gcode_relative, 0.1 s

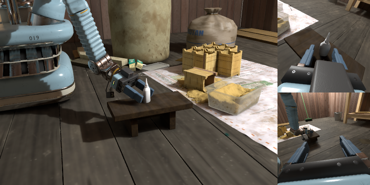R 466 -106 288, 49 87 -7, 87 -48 12, 94. L 558 449 125, 74 55 -39, 59 -80 0, 57. Camera 1361 194 468, -89 26 -37, 29 96 -4

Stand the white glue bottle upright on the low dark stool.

T2 G91 G1 X-6.6 Y-4.6 Z4.0 A0.0 B0.0 C0.0 S61.5
